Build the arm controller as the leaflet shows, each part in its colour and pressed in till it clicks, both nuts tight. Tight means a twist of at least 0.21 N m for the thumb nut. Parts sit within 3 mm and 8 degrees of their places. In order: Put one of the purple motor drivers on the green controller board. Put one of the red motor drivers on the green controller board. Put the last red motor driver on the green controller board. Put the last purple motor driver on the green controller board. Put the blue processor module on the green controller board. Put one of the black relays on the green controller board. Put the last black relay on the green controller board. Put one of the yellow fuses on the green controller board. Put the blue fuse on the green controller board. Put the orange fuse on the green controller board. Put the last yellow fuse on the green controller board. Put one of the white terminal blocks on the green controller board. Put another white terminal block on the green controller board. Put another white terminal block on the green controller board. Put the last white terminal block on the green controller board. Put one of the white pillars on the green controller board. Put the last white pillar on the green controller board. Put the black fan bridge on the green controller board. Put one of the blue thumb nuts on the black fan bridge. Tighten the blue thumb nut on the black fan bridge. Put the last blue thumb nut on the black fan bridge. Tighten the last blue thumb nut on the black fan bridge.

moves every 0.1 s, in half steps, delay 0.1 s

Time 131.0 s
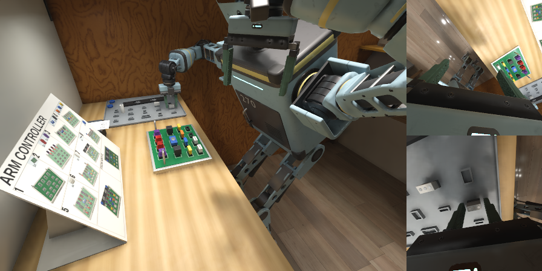C533 R458621506500600500595500533043e505555567 L528539348500600500416500554110e581517303

hold
hold
hold
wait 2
R500490500
R500476500
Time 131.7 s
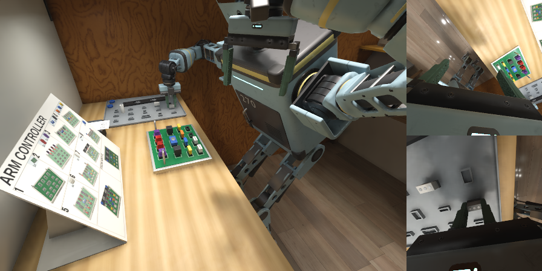C533 R458621506500600500595500533029e505555567 L528539348500600500416500554110e581517303

R499456497500496500500
R500440491500490500500
R503436465500476500500
R505444437501460498500
R507468413501450498500
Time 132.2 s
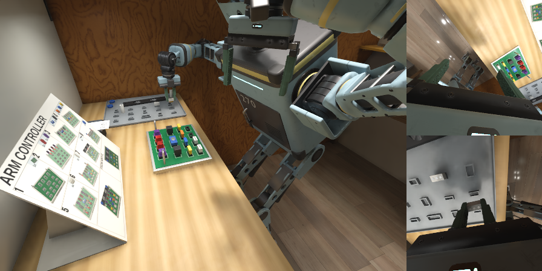C533 R458608502499600499591501541029e503554566 L528539348500600500416500554110e581517303

R510490400500448500500
R511500397500450500500e411494442 Le498500499
R514502396498450499500
R520500397498450499500
R530502400498450499500
